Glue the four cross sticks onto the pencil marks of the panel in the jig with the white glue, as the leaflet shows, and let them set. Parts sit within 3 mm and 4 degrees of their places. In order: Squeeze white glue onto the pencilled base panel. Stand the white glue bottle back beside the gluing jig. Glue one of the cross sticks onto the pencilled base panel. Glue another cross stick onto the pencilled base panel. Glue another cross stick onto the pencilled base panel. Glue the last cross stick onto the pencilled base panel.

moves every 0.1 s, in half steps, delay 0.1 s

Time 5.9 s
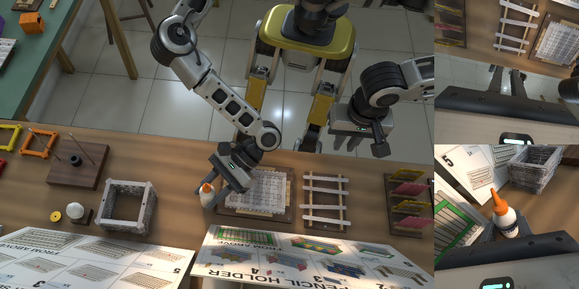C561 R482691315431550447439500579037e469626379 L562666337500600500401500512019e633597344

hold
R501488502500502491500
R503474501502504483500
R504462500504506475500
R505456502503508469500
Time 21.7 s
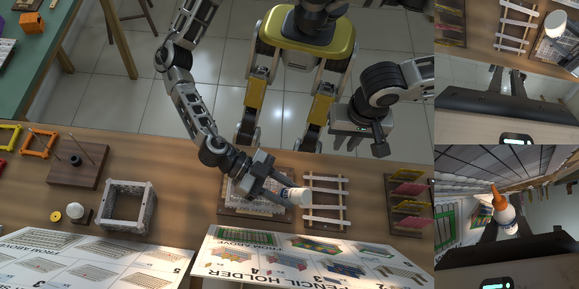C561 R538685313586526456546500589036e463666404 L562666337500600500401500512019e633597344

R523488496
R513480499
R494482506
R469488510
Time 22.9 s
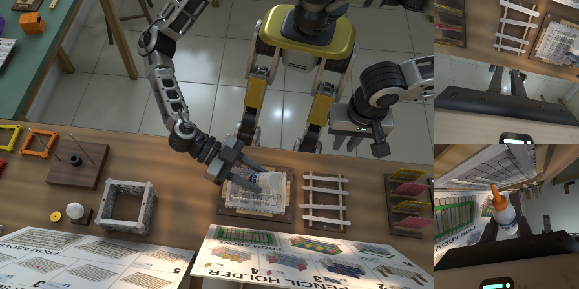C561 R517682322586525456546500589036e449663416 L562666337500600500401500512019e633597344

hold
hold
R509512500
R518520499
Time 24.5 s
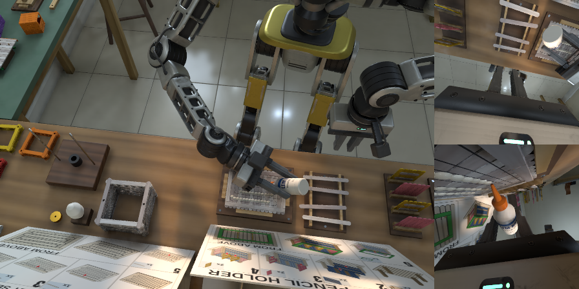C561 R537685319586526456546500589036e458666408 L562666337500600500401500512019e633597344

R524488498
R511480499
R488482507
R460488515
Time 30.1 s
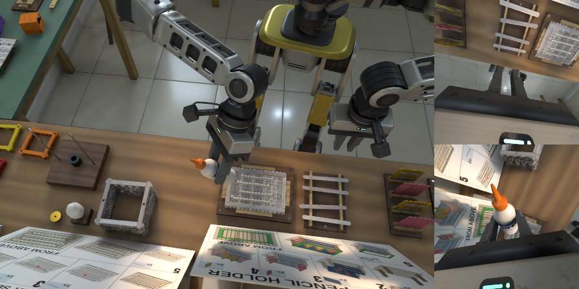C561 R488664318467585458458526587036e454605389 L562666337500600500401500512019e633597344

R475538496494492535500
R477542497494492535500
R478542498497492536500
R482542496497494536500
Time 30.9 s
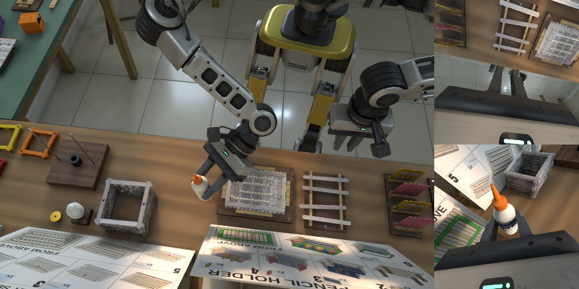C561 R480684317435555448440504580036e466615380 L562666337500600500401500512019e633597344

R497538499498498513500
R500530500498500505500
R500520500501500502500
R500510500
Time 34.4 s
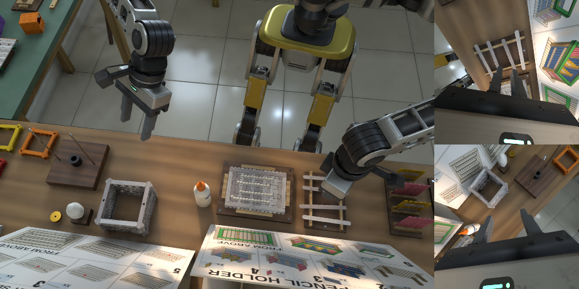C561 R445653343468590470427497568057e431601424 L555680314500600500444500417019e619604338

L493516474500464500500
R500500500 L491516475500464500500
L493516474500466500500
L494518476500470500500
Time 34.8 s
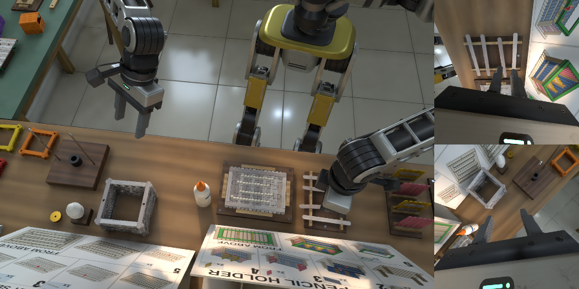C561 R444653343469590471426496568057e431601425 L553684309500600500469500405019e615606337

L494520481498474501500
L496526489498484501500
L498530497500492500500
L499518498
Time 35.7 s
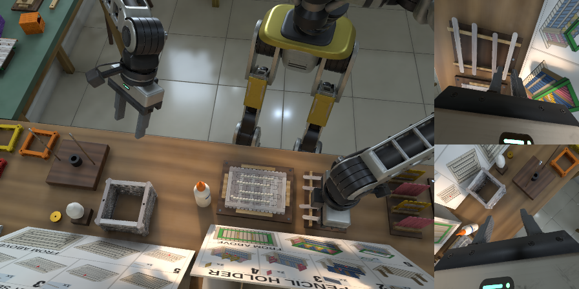C561 R444653343469590471426496568057e431601425 L552691305500600500485500401019e612610336

L513524495
L511526496
L508522498
L503514498
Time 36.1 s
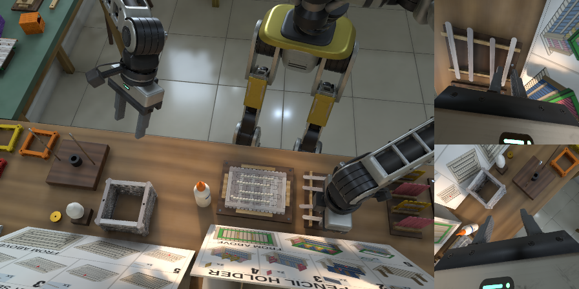C561 R444653343469590471426496568057e431601425 L554696304500600500485500401019e612612336

L500508500
hold
L500502500
L500500500500500500490
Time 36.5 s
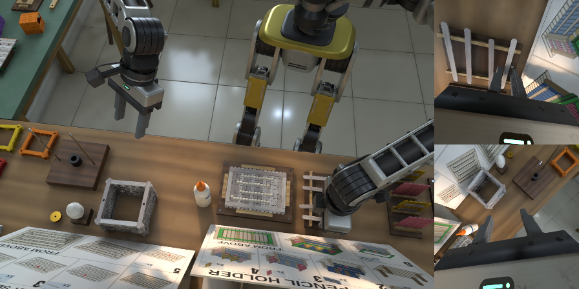C561 R444653343469590471426496568057e431601425 L554697304500600500485500401019e612612336

L500500500
hold
hold
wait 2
L484484504
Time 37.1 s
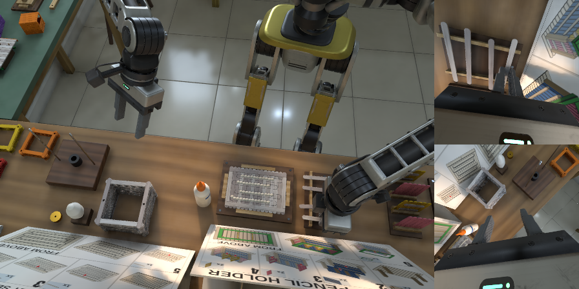C561 R444653343469590471426496568057e431601425 L554697304500600500485500401010e612612336

L463468512
L436468520
L413476525500498500500
L401486528
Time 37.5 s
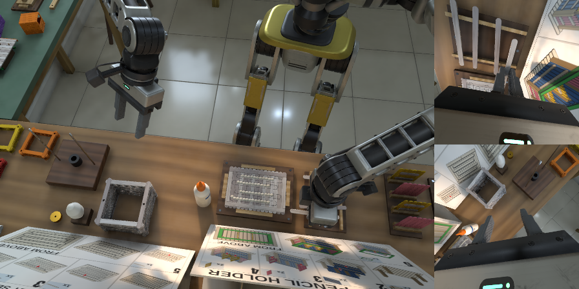C561 R444653343469590471426496568057e431601425 L541691308500600500486500401010e603610336

L399496529500498500500
L400504531
L404510529
L421520523
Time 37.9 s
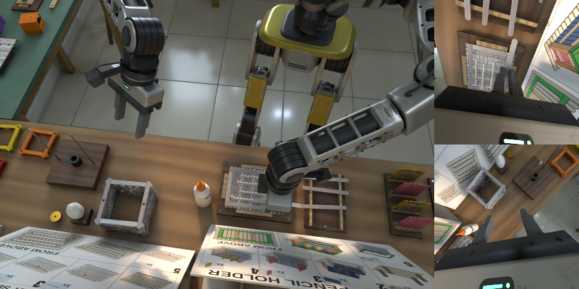C561 R444653343469590471426496568057e431601425 L519691315500600500487500401010e583614339

L445528517
L471528509
L490522503
L497512499
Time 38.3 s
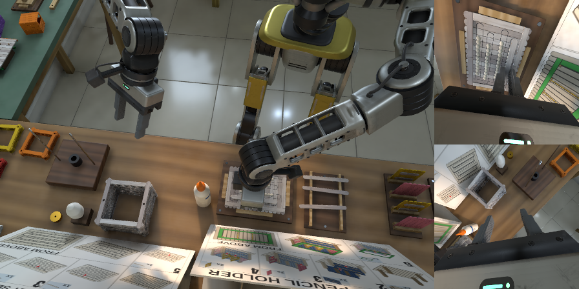C561 R444653343469590471426496568057e431601425 L512697317500600500487500401010e575619342

hold
hold
hold
L502500499
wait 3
L500504500
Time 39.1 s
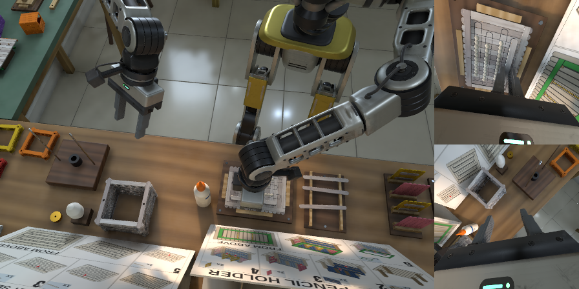C561 R444653343469590471426496568057e431601425 L511697317500600500487500401010e575619342

L500506500
L500506500
hold
hold
L500502500500498500503
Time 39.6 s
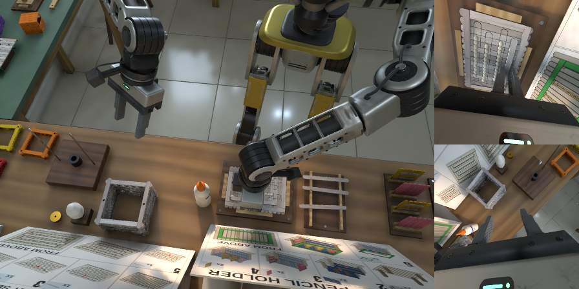C561 R444653343469590471426496568057e431601425 L511698317500600500487500401010e575619342

hold
L511496499500500500507
L531484494500498500500
L555474492500496500500e554462481
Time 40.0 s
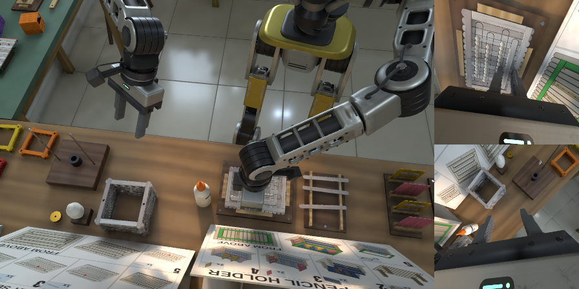C561 R443653343469590471426496568057e431601425 L513697317500600500487500401018e578618340

L578468493500494500500
L594470491500494500500
L602476489502494499500
L597484489502494499500
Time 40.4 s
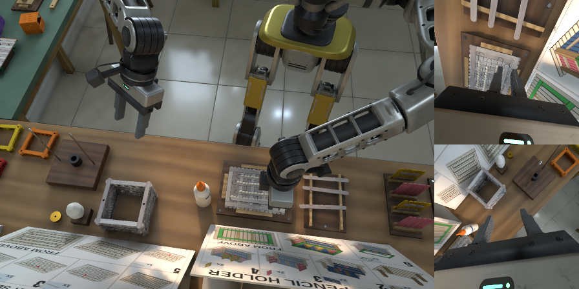C561 R444653343469590471426496568057e431601425 L531691315500600499492499400018e598609337

L589490491500494500500
L572498494500494500500
L548508496
L526512497
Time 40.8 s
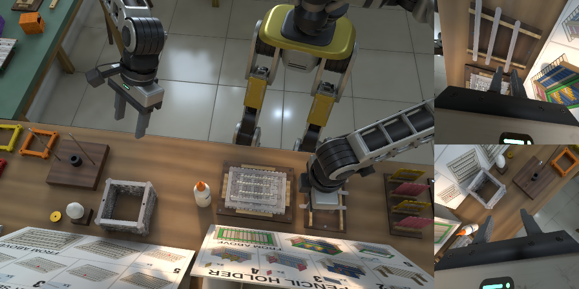C561 R444652343469590471426496568057e431601425 L549690313499600499496499400018e612607337

hold
hold
hold
hold
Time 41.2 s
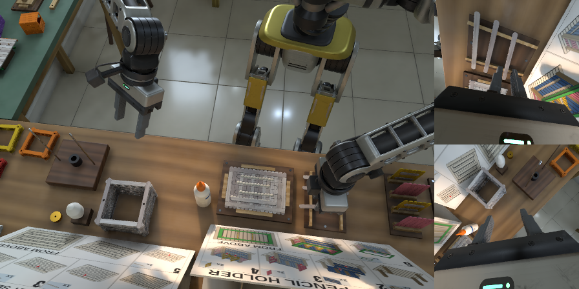C561 R444653343469590471426496568057e431601425 L551691313500600499496499400018e613607337

hold
L508512498
L514524497
L515526498
L507522501
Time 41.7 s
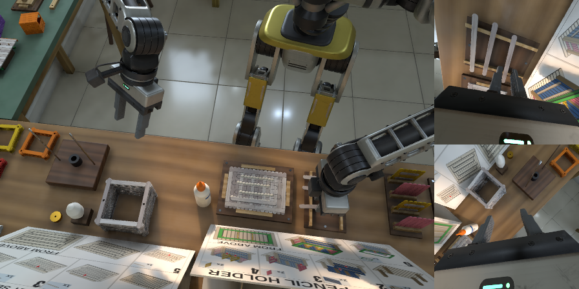C561 R444653343469590471426496568057e431601425 L553694312500600500496500400018e614609337

L502514499
L499508498
L500504500
hold
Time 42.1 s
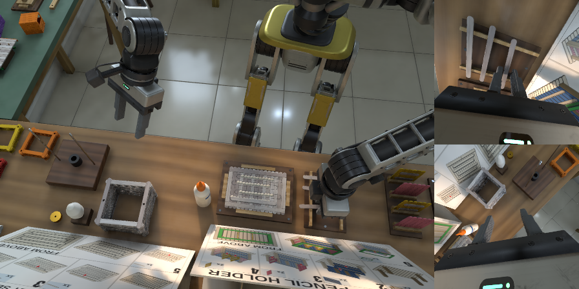C561 R444653343469590471426496568057e431601425 L553697312500600499496499400018e614610337

hold
L500500500500500500491
hold
hold
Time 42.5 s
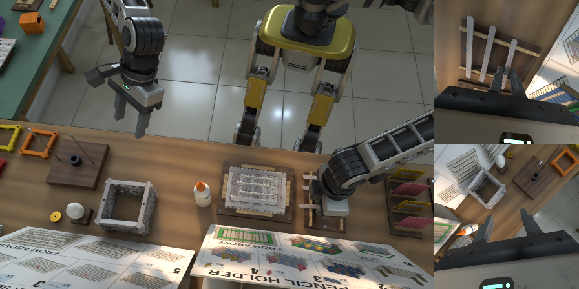C561 R444653343469590471426496568057e431601425 L553697312500600499496499400010e614610337

L500500500500500500497
hold
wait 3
L486484503
L467470507
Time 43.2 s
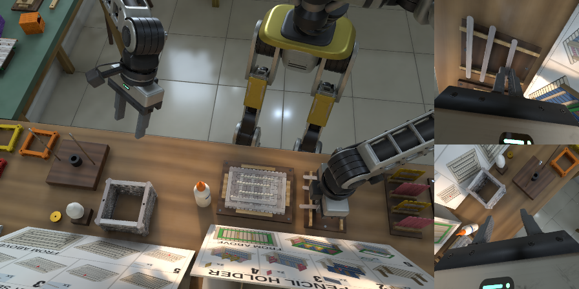C561 R444653343469590471426496568057e431601425 L553697312500600500496500400009e613610337

L442468514500504500500e453480499
L421476519500506500500
L409486521499508498500
L405496523500508500500
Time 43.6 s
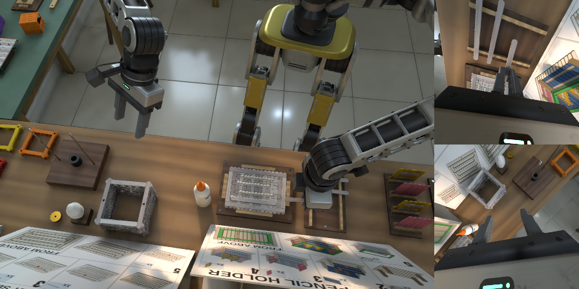C561 R444653343469590471426496568057e431601425 L539691316500600499493499400009e600608336

L407504522500508500500
L413512521500506500500
L432520517
L454528512500502500500
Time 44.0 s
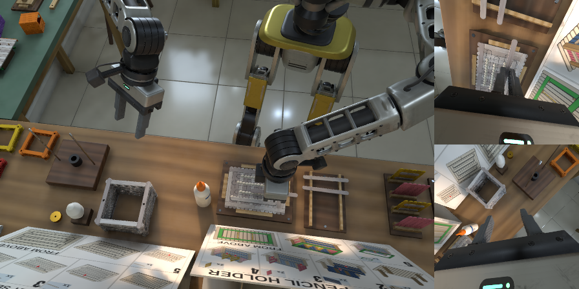C561 R443653343469590471426496568057e431601425 L519692321500600500488500401009e583613339

L475526505
L491520500
L499512498
L500504500
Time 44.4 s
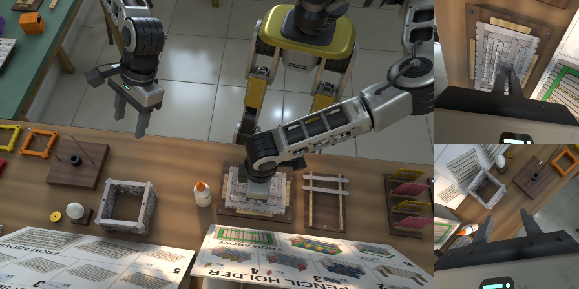C561 R444653343469590471426496568057e431601425 L515697322501600500487500401009e579616340

hold
hold
hold
L500504500
L500508500
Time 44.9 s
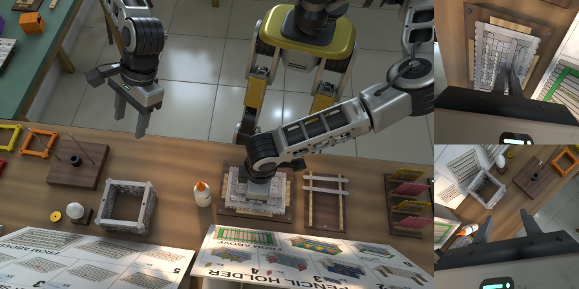C561 R444653343469590471426496568057e431601425 L515698322500600500487500401009e579616340

L498508501
hold
hold
hold
L500500500500500500504
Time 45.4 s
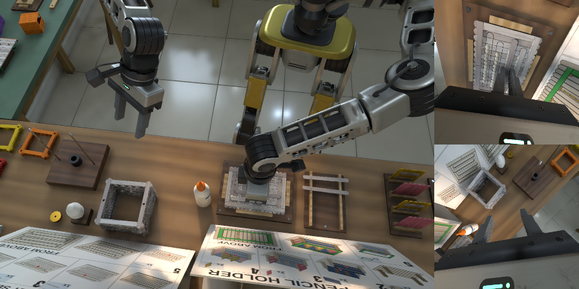C561 R444653343469590471426496568057e431601425 L515698322500600500487500401009e579617340

hold
L511494499500500500505
L530482500
L558472497
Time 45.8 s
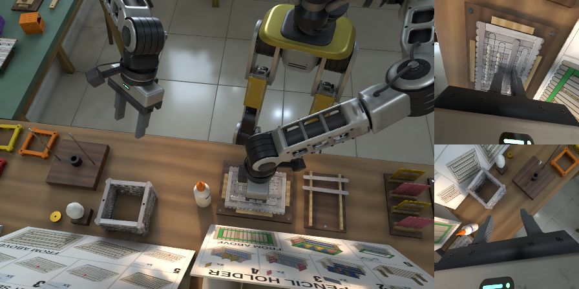C561 R443653343469590471426496568057e431601425 L516698323500600500487500401018e582615339

L582468503
L597470505e594454489
L601474505500502500500e598458495
L598482507e597474501
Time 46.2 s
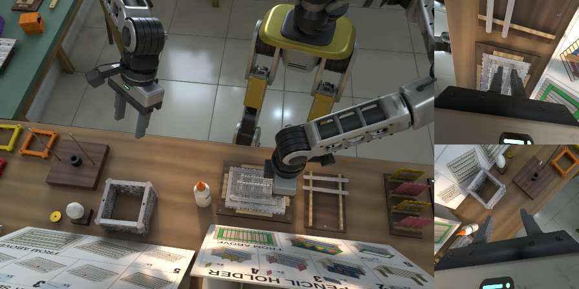C561 R444653343469590471426496568057e431601425 L534691323500600499487499401018e602606337

L591490507e584480506
L574500505
L549508502
L528512501
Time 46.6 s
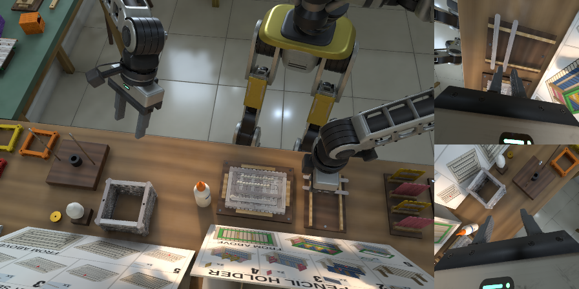C561 R444652343469590471426496568057e431601425 L552690324500600499486499401018e616604338

hold
L503502501
hold
hold
hold
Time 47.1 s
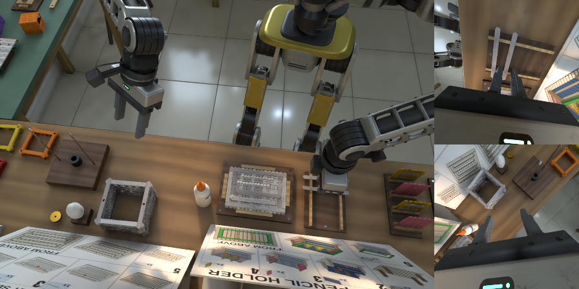C561 R444653343469590471426496568057e431601425 L554691324500600500486500401018e617604338

L508512498
L514524497
L512526498
L506522499
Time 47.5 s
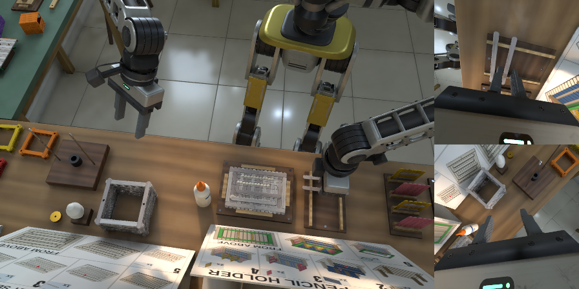C561 R444653343469590471426496568057e431601425 L556695324500600500486500401018e618606338

L503514501
L502508499
L500504500
hold
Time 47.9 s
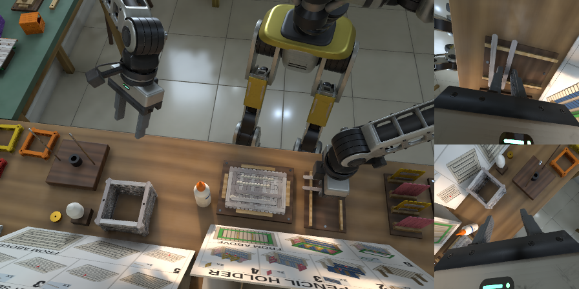C561 R444653343469590471426496568057e431601425 L557697323500600500486500401018e618607338

hold
L500500500500500500491
hold
hold
hold
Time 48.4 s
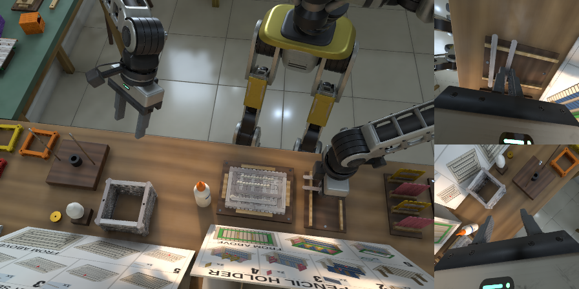C561 R444653343469590471426496568057e431601425 L557697323500600500486500401010e618607338

hold
L500500500500500500497
L500500500500500500507
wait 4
L482484501
L463468503
L435468507
L411478509
